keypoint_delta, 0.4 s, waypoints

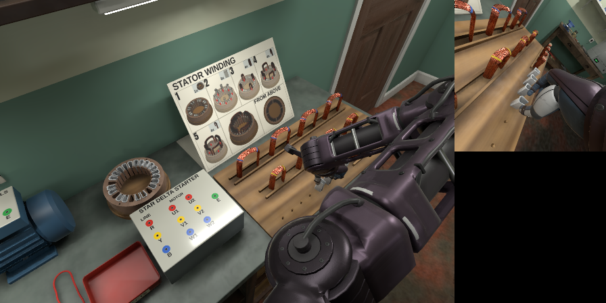R 245 607 440, 0 100 0, 78 0 62, 14, tips 13 21 105, 12 58 106, 6 37 62, -8 34 55, -18 33 50. Base. Camera 674, -3 74 67, 100 4 0

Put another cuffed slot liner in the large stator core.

R500515501503500502496500496t500500500i500500500m500500500r500500500l500500500 B500500500
